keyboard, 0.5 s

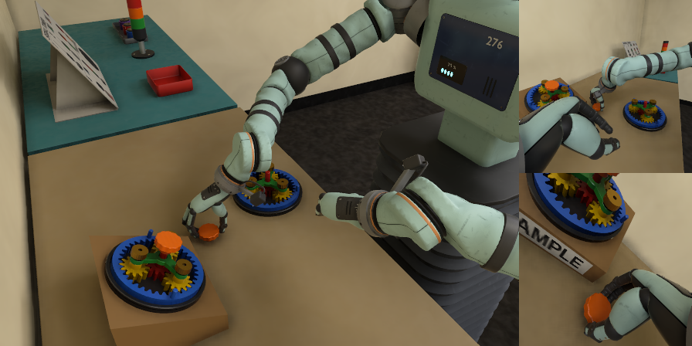R -109 599 608, 0 100 0, -98 0 -18, 39, tips 12 12 105, 18 63 105, 4 63 105. L 130 461 520, 11 73 67, 99 0 -17, 3, tips 12 -28 104, 13 -51 106, 5 -37 62. Base. Camera 620, 0 60 80, 100 0 0

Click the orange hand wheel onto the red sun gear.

R> x16 thumb 1 3 -2 index -1 -3 -1 middle 0 0 -1
